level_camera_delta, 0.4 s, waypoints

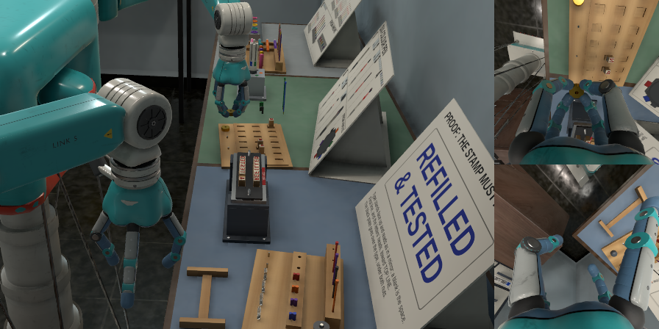R -120 498 619, 0 100 0, 100 0 0, 57, tips 0 -35 123, 96 0 109, 0 35 123, -95 0 110. L -13 554 1240, 0 100 0, 61 0 79, 17, tips 0 15 123, 15 0 123, 0 -15 123, -15 0 122. Base. Camera 678, 2 49 87, 100 -5 0

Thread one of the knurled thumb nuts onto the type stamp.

R500500500500500500501t500500500i500500500m500500500r498500498 L514481402500490500485t500491496i487500494m500513493r512500494 B500500500
